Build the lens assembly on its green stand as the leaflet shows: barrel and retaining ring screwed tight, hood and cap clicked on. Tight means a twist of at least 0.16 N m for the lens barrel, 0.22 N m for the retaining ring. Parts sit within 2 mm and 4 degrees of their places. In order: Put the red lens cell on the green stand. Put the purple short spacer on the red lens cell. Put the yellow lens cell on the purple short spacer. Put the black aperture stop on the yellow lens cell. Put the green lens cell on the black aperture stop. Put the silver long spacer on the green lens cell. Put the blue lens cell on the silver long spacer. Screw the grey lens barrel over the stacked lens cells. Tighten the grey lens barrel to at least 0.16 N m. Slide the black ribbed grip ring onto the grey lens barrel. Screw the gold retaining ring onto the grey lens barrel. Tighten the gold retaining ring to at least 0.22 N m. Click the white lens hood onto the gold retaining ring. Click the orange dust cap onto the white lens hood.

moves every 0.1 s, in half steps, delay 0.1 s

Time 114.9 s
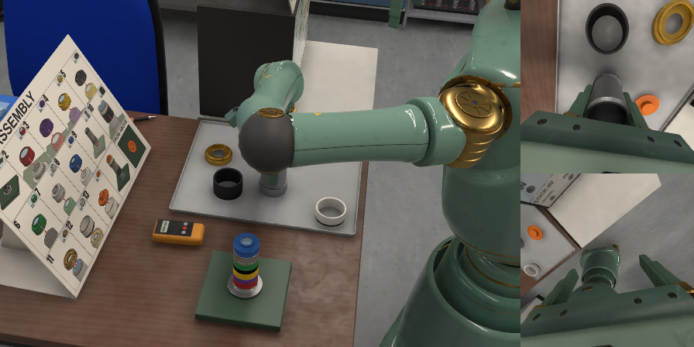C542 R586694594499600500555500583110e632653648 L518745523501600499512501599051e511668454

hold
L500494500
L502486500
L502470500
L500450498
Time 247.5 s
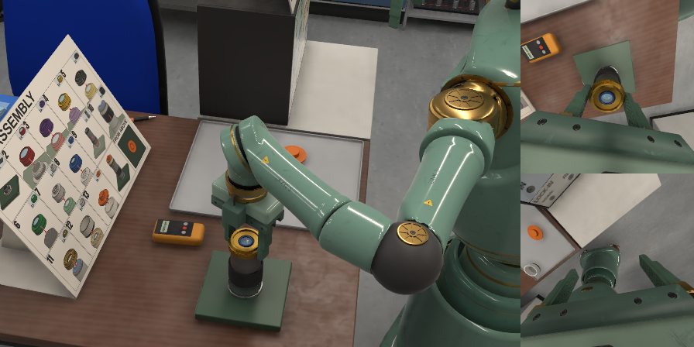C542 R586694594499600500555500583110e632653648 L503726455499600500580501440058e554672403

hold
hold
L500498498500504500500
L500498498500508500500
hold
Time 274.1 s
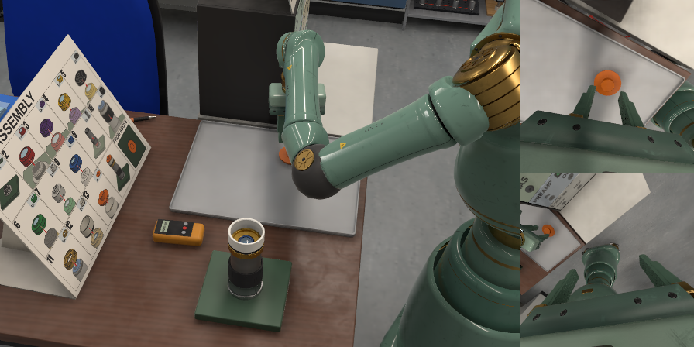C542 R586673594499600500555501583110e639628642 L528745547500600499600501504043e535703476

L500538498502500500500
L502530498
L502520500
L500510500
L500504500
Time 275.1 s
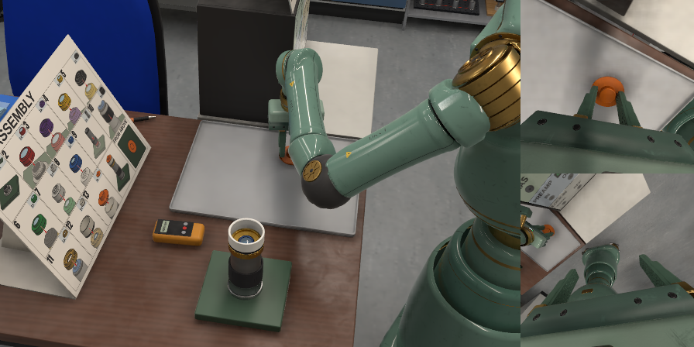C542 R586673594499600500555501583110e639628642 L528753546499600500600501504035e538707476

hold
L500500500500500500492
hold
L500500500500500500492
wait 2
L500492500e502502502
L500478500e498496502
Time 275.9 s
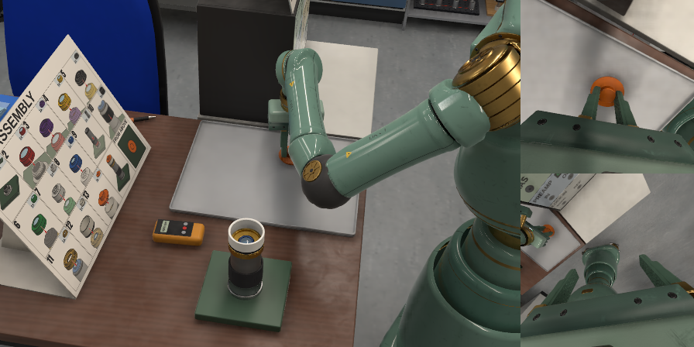C542 R586673594499600500555501583110e639628642 L528753546499600500600501504026e538707476

L502456500
L500436500
L500422500
L500414498
L500410498
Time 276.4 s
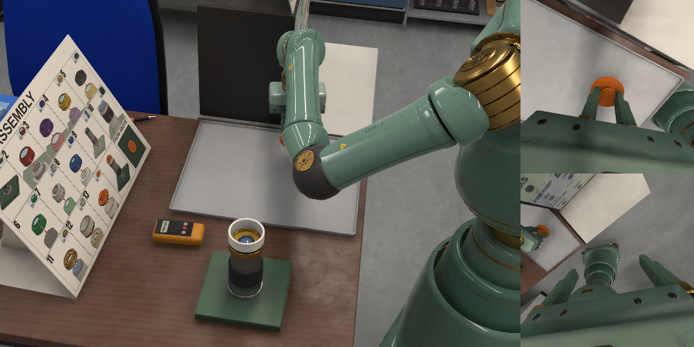C542 R586673594499600500555501583110e639628642 L528736547499600500600501504026e530698476

L501408496e458434505
L497412485e462434494
L494418470e466432478
L491430449e475440456
L487446430e484456435
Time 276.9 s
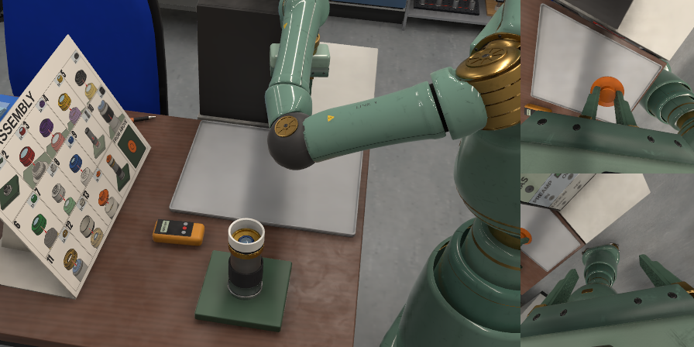C542 R586673594499600500555501583110e639628642 L526713540499600500600501504026e521680471

L481466418
L480478414
L478482413
L478484413e516486418
L478486413e522488419
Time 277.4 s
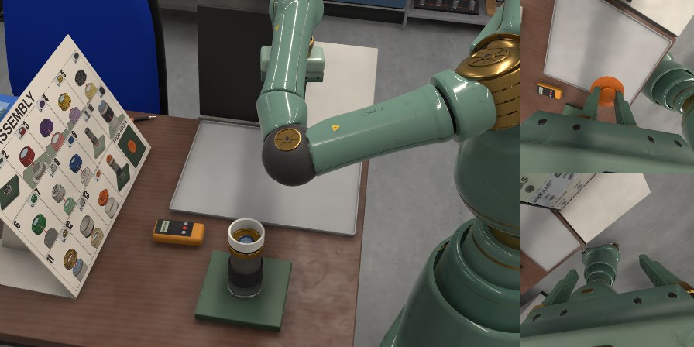C542 R586673594499600500555501583110e639628642 L521707520499600500600501504026e521674449

L476488413e526484418
L476488413e530482421
L478490413
L478494413
L479496411
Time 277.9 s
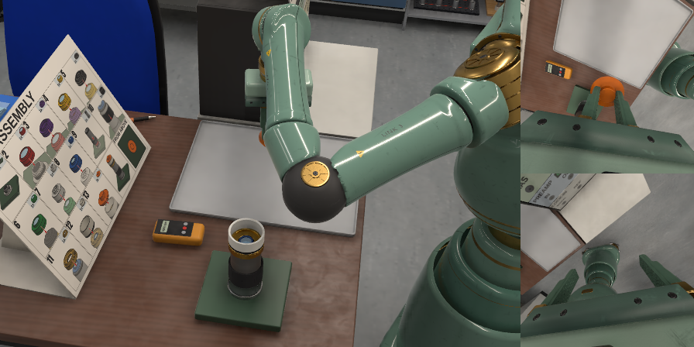C542 R586673594499600500555501583110e639628642 L514704497499600500600501504026e530669427

L479496411
L477498411
L479498411
L479498409
L480498412
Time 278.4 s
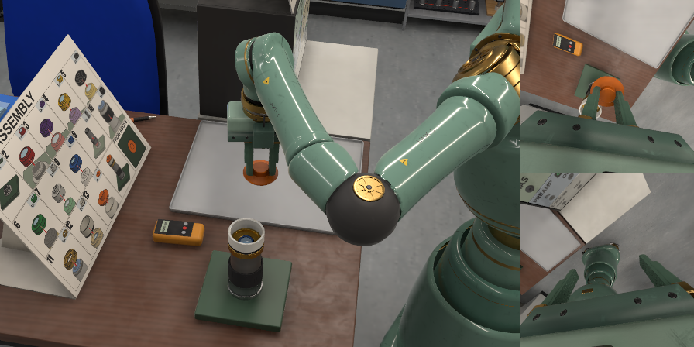C542 R586673594499600500555501583110e639628642 L508704472500600500600500504026e545653408

L482502416
L484518431
L490534451
L495534476
L499524494
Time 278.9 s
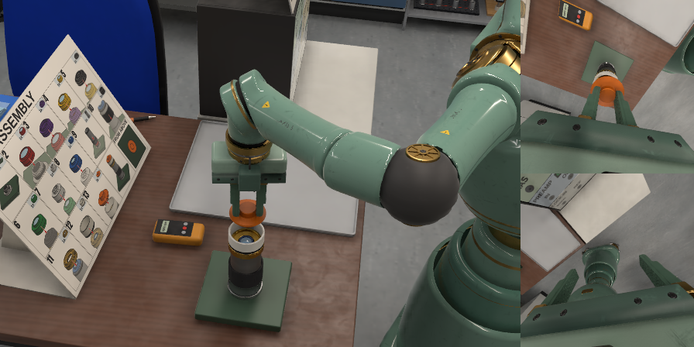C542 R586673594499600500555501583110e639628642 L504709454500600500600500504026e553641404

L502512500
hold
hold
hold
L502502500
L502506502
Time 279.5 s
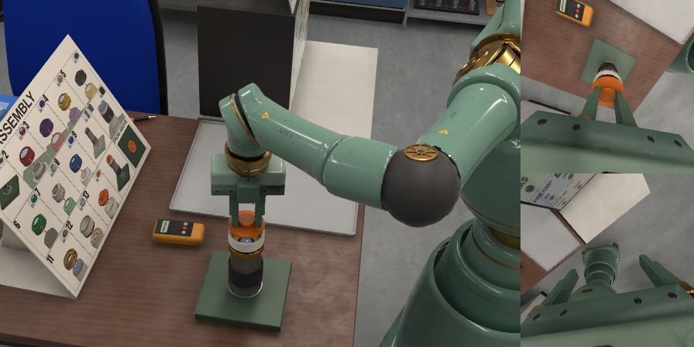C542 R586673594499600500555501583110e639628642 L504711454499600500600501504026e553641404

L502506502
L502504502
L502502500
hold
hold
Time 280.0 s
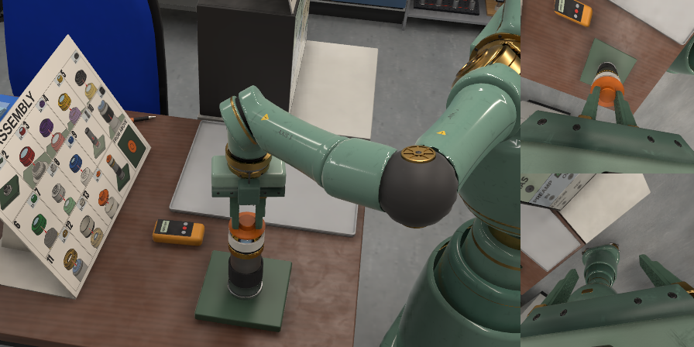C542 R586673594499600500555501583110e639628642 L504713455499600500600501504026e552642404

hold
L500500500
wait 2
L502502500
L502504500
hold
L500502500
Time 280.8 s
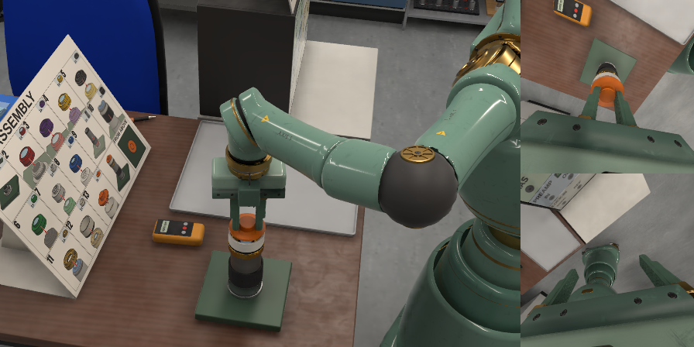C542 R586673594499600500555501583110e639628642 L504714455500600500600500504026e552642404

L500502500
L500502500
L500502500
L500502500
L500504500
hold
L500506500
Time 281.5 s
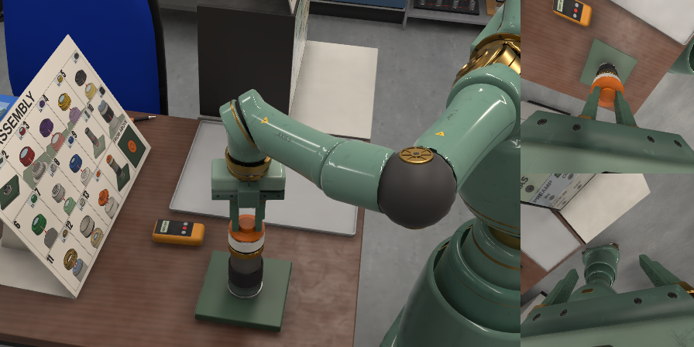C542 R586673594499600500555501583110e639628642 L504714455499600500600501504026e552642404

L500508500
L500500500
hold
hold
hold
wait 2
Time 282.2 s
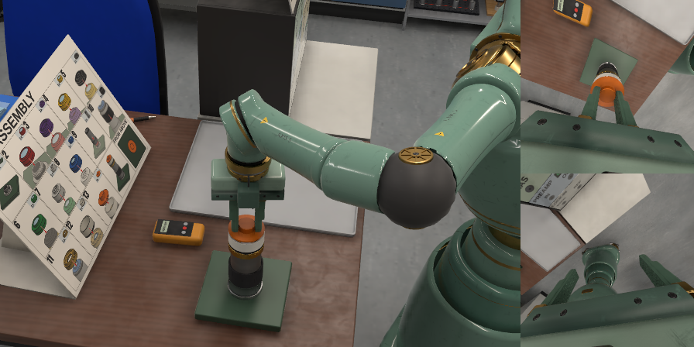C542 R586673594499600500555501583110e639628642 L504714455499600500600501504026e552643404

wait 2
L500502500
L500504500
hold
L500506500
L502508500
hold
L500504500
L500506500
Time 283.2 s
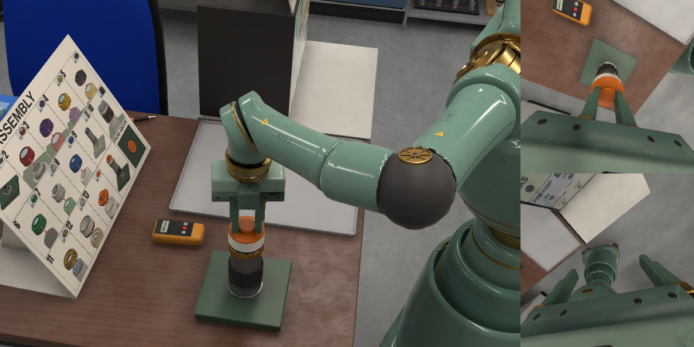C542 R586673594499600500555501583110e639628642 L504715455499600500600501504026e552643404

hold
L500508500
hold
L500510500
hold
L500512500
hold
L500512500
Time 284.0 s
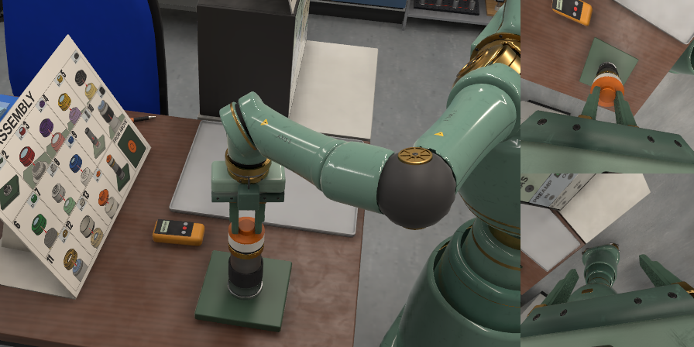C542 R586673594499600500555501583110e639628642 L504715454499600499600501504026e552643404

L500514500
L502516500
L502518500
L500500500
hold
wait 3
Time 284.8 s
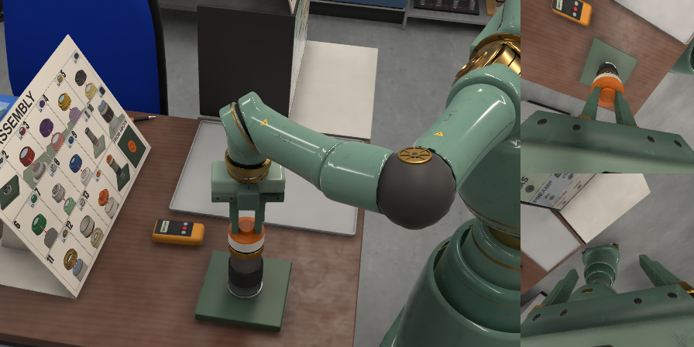C542 R586673594499600500555501583110e639628642 L504715454499600500600501504026e552643404

hold
hold
hold
L502498500
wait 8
L502498500500500500534
hold
hold
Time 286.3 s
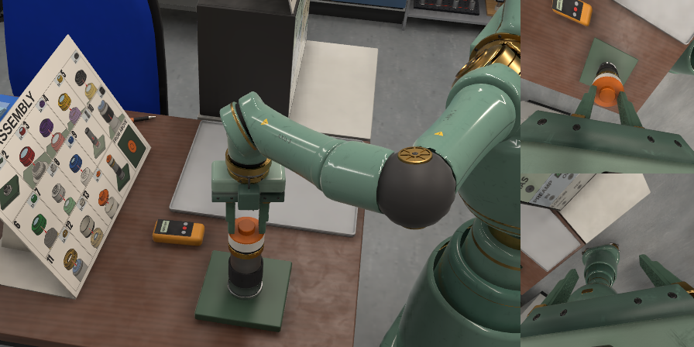C542 R586673594499600500555501583110e639628642 L504715455499600500600501504060e552642404

L500500500
hold
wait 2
L500492500
L500482498
L500464500
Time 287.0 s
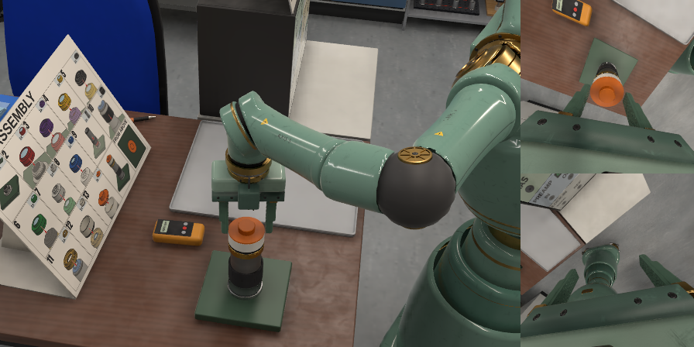C542 R586673594499600500555501583110e639628642 L504714455499600500600501504060e552642404

L500450500500500500540
L502438498
L503430495
L505428489
L506430481
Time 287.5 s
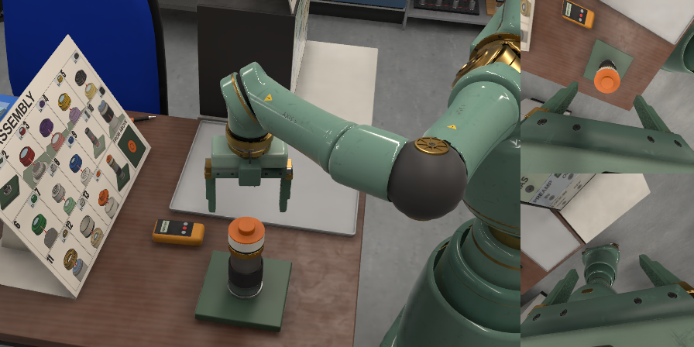C542 R586673594499600500555501583110e639628642 L504699454499600500600501504100e556636403

L507438479e521472496
L506446481e519480496
L505462485
L504480491
L503492497
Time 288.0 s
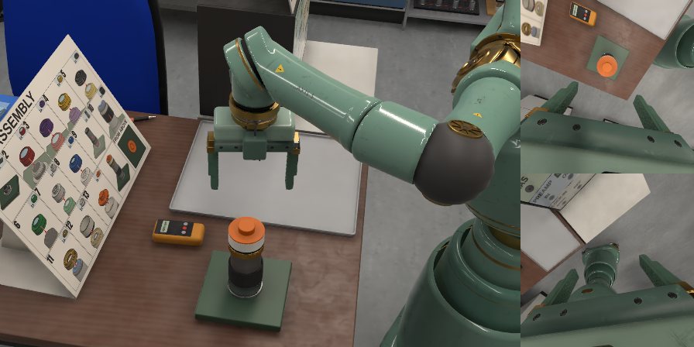C542 R586673594499600500555501583110e639628642 L505684449499600500600501504100e560630402

hold
hold
hold
hold
hold
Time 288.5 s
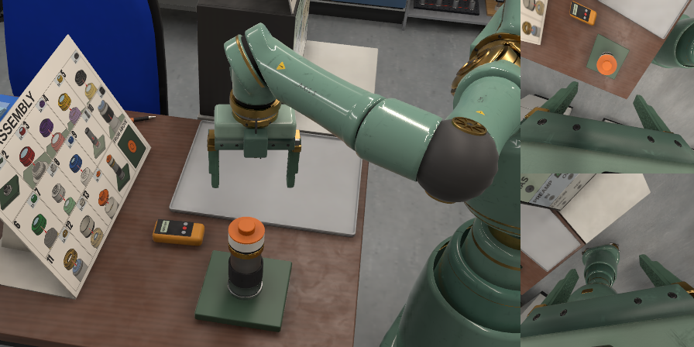C542 R586673594499600500555501583110e639628642 L506684449499600500600501504100e561630402

hold
hold
hold
hold
hold
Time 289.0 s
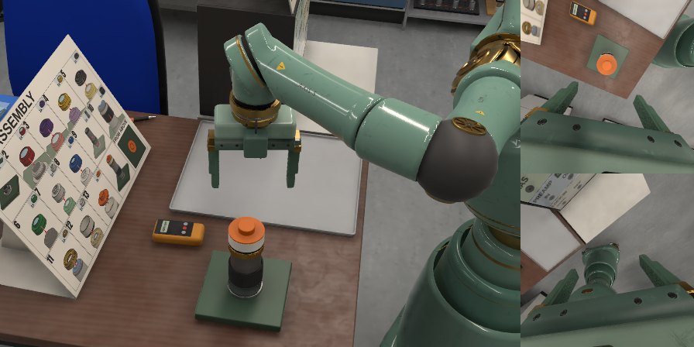C542 R586673594499600500555501583110e639628642 L506684449499600500600501504100e561630402

done
